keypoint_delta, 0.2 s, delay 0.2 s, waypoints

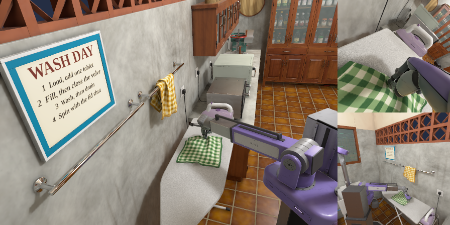R 185 980 1374, -2 100 -6, 36 6 93, 0, tips 15 42 122, 23 46 118, 5 41 119, -8 29 64, -17 31 57. Camera 1879, -4 48 88, 100 9 0

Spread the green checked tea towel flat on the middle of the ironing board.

R530507583500501501504501509t508543468i493484490m497485488r499500498l501500502
